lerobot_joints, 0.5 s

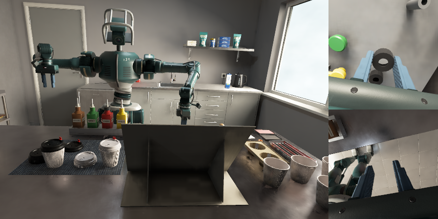R joints 115 95 -94 131 -77 108 38, 278 -379 262, 0 0 -100, 1 -100 0, 36. L joints 99 68 -121 92 93 -67 113, 444 422 69, 0 0 -100, 100 1 0, 36. Torso joints 506. Base. Camera 1460 233 467, -96 7 -27, 6 100 5
{"right_j1.pos": 115.1, "right_j2.pos": 95.3, "right_j3.pos": -93.8, "right_j4.pos": 131.4, "right_j5.pos": -77.2, "right_j6.pos": 107.5, "right_j7.pos": 37.6, "right_grip.pos": 32, "left_j1.pos": 99.4, "left_j2.pos": 68.2, "left_j3.pos": -121.5, "left_j4.pos": 92.4, "left_j5.pos": 92.7, "left_j6.pos": -67.2, "left_j7.pos": 113.0, "left_grip.pos": 33, "t1.pos": 506.5, "forward.pos": 0.0, "left.pos": 0.0, "turn_left.pos": 0.0}

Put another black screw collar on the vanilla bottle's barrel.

{"right_j1.pos": 115.1, "right_j2.pos": 95.3, "right_j3.pos": -93.8, "right_j4.pos": 131.4, "right_j5.pos": -77.2, "right_j6.pos": 107.5, "right_j7.pos": 37.6, "right_grip.pos": 32, "left_j1.pos": 102.6, "left_j2.pos": 68.9, "left_j3.pos": -119.8, "left_j4.pos": 97.5, "left_j5.pos": 92.2, "left_j6.pos": -71.6, "left_j7.pos": 115.1, "left_grip.pos": 0, "t1.pos": 506.5, "forward.pos": 0.0, "left.pos": -0.2, "turn_left.pos": 0.0}
